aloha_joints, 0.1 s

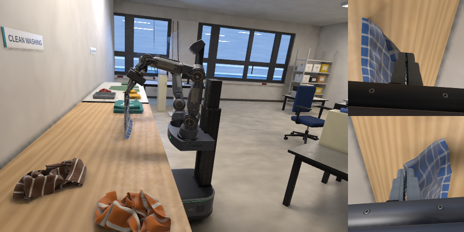R joints 11 6 32 81 -32 71 -71, 503 -227 1104, 51 0 -86, -86 0 -51, 3. L joints -27 5 -14 79 -25 70 -79, 504 250 1115, 51 0 -86, 86 0 51, 2. Torso joints 378. Base. Camera 478 1474 1318, -21 -94 -28, -98 20 7
[-0.467, 0.087, -0.236, 1.371, -0.428, 1.228, -1.376, 0.02, 0.190, 0.107, 0.552, 1.419, -0.557, 1.236, -1.246, 0.02, 0.378, 0.000, 0.000, 0.000]

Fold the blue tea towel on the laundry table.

[-0.423, 0.150, -0.254, 1.385, -0.398, 1.121, -1.400, 0.00, 0.193, 0.171, 0.535, 1.431, -0.599, 1.151, -1.226, 0.01, 0.378, 0.000, 0.000, 0.000]
